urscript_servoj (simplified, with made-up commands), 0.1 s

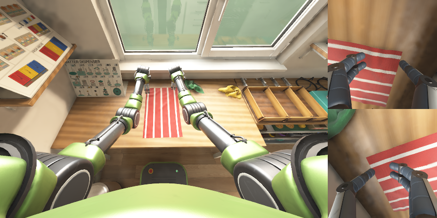R joints -13 47 48 -20 -59 -149, 780 -92 835, 0 0 -100, -97 23 0, 32, tips 0 -25 145, 12 24 147, -12 24 147. L joints -8 42 56 -9 -64 -165, 757 141 831, -7 -1 -100, 99 10 -7, 75, tips 0 47 146, 12 -46 147, -12 -44 147. Torso joints 557. Base. Head 0 58. Camera 105 0 1549, 53 0 -85, 0 -100 0
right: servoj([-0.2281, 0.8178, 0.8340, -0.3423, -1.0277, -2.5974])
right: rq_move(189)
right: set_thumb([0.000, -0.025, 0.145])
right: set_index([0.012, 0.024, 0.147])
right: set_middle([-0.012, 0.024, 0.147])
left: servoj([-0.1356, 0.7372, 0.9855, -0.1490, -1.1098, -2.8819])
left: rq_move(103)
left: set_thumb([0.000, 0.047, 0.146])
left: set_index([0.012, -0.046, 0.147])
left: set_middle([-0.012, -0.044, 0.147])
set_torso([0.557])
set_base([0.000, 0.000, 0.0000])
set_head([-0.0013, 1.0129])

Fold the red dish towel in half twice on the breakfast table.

right: rq_move(190)
right: set_thumb([0.000, -0.025, 0.146])
right: set_middle([-0.012, 0.024, 0.146])
left: servoj([-0.1483, 0.7609, 0.9421, -0.1737, -1.0602, -2.8606])
left: rq_move(144)
left: set_thumb([0.000, 0.036, 0.146])
left: set_index([0.012, -0.035, 0.147])
left: set_middle([-0.012, -0.032, 0.147])
set_base([0.000, 0.000, -0.0002])
